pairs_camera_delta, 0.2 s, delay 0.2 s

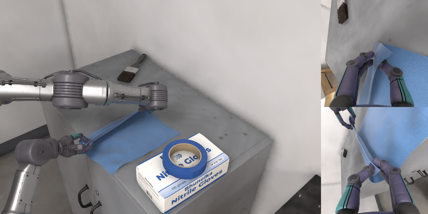R -203 99 863, 53 -3 85, 15 99 -5, 0, tips 0 -2 97, 8 3 98, -8 4 98. L -52 -2 993, -24 14 96, 63 77 5, 0, tips 0 5 98, 8 -6 98, -8 -5 98. Camera 662, 1 -78 -62

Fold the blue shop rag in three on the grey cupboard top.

R: position x=+5 y=+8 z=+3 rotation rx=+2.4 ry=-0.3 rz=+4.2 thumb thumb_x=+0 thumb_y=+17 thumb_z=-10 index index_x=+0 index_y=-14 index_z=-7 middle middle_x=+0 middle_y=-15 middle_z=-8 | L: position x=+4 y=+8 z=+0 rotation rx=+2.3 ry=-0.7 rz=+0.9 thumb thumb_x=+0 thumb_y=-18 thumb_z=-10 index index_x=+0 index_y=+15 index_z=-8 middle middle_x=+0 middle_y=+16 middle_z=-8
